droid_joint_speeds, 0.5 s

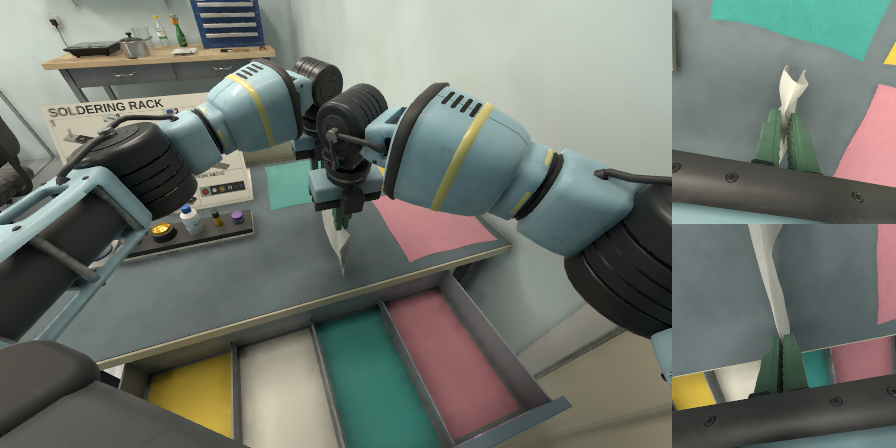R joints 125 -7 -86 65 -93 87 -143, 549 120 938, 14 10 -98, 58 -82 0, 2. L joints 122 20 -79 51 80 -98 66, 684 211 936, 6 4 -100, 57 -82 0, 9. Torso joints 356. Base. Head 17 43. Camera 211 25 1262, 70 22 -68, 30 -95 0

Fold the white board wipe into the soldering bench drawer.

[0.01, 0.00, 0.00, 0.02, 0.00, 0.00, 0.02, 1.00, 0.00, 0.03, 0.01, 0.06, 0.00, -0.01, 0.03, 0.95, 0.000, -0.014, 0.006, -0.001, 0.00, 0.00]
